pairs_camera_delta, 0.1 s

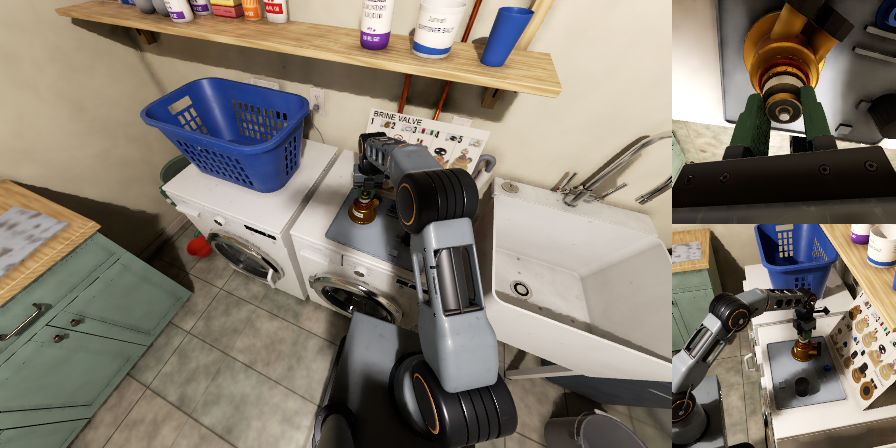R 104 -112 789, 0 59 81, 100 1 0, 31. Base. Camera 698, 0 -58 -81

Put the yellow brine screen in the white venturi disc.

position x=+0 y=+3 z=+4 grip=-4 | base forward=+0 left=+0 turn_left=+0.0
